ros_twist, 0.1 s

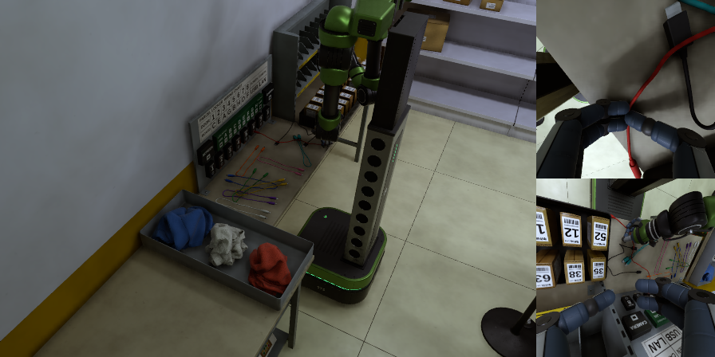R 302 -323 314, 10 46 -88, -24 87 43, 24, tips 0 -21 129, 12 20 131, -12 20 131. L 224 -165 0, -3 0 -100, 81 -59 -3, 0, tips 0 8 129, 12 -4 132, -12 -4 132. Base. Camera -429 1687 1490, 35 -66 -67, -88 -48 1

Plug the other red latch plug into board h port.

right_twist: {linear: {x: 0.000, y: 0.000, z: 0.000}, angular: {x: 0.00, y: 0.00, z: 0.00}}
right_gripper: {position: 0.024}
right_thumb: {thumb_x: 0.000, thumb_y: 0.000, thumb_z: 0.000}
right_index: {index_x: 0.000, index_y: 0.000, index_z: 0.000}
right_middle: {middle_x: 0.000, middle_y: 0.000, middle_z: 0.000}
left_twist: {linear: {x: 0.000, y: 0.000, z: 0.000}, angular: {x: 0.00, y: 0.00, z: 0.00}}
left_gripper: {position: 0.000}
left_thumb: {thumb_x: 0.000, thumb_y: -0.039, thumb_z: -0.029}
left_index: {index_x: 0.000, index_y: 0.033, index_z: -0.029}
left_middle: {middle_x: 0.000, middle_y: 0.025, middle_z: -0.019}
cmd_vel: {linear: {x: 0.000, y: 0.000}, angular: {z: 0.00}}
